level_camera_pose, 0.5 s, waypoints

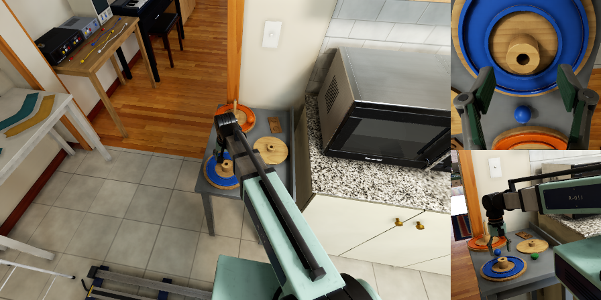R 0 802 556, 0 100 0, -99 0 16, 68. Camera 895, 0 80 60, 100 0 0
R500700389500600500401500516068

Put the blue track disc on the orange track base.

R501715389500600500401500516068
